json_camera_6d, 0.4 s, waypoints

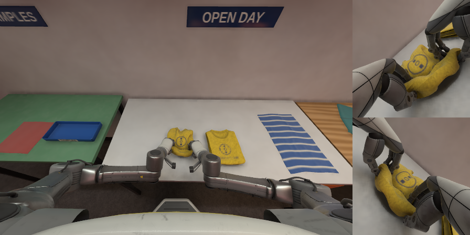R 100 215 759, -6 47 88, -27 -86 44, 26, tips 15 30 134, 25 72 135, 6 72 135, -11 69 131. L -35 201 770, 6 48 88, -31 84 -44, 5, tips 18 -45 130, 24 -66 134, 7 -67 134, -11 -65 132. Base. Head 0 50. Camera 1561, 0 -64 -77
{"right": {"position": [0.100, 0.215, 0.759], "rotation": [-0.961, 0.211, -0.177, -0.269, -0.855, 0.443], "gripper": 0.026, "thumb": [0.015, 0.030, 0.134], "index": [0.025, 0.072, 0.135], "middle": [0.006, 0.072, 0.135], "ring": [-0.011, 0.069, 0.131]}, "left": {"position": [-0.035, 0.201, 0.770], "rotation": [0.949, 0.242, -0.200, -0.308, 0.845, -0.438], "gripper": 0.005, "thumb": [0.018, -0.045, 0.130], "index": [0.024, -0.066, 0.134], "middle": [0.007, -0.067, 0.134], "ring": [-0.011, -0.065, 0.132]}, "base": [0.000, 0.000, 0.000], "head": [0.001, 0.874]}

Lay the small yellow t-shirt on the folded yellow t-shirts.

{"right": {"position": [0.099, 0.212, 0.763], "rotation": [-0.962, 0.210, -0.176, -0.268, -0.857, 0.441], "gripper": 0.014, "thumb": [0.016, 0.036, 0.134], "index": [0.025, 0.063, 0.136], "middle": [0.006, 0.065, 0.135], "ring": [-0.011, 0.063, 0.131]}, "left": {"position": [-0.034, 0.199, 0.773], "rotation": [0.949, 0.243, -0.200, -0.308, 0.845, -0.438], "gripper": 0.000, "thumb": [0.019, -0.061, 0.124], "index": [0.023, -0.052, 0.130], "middle": [0.006, -0.060, 0.132], "ring": [-0.011, -0.062, 0.132]}, "base": [0.000, 0.000, 0.000], "head": [0.002, 0.874]}
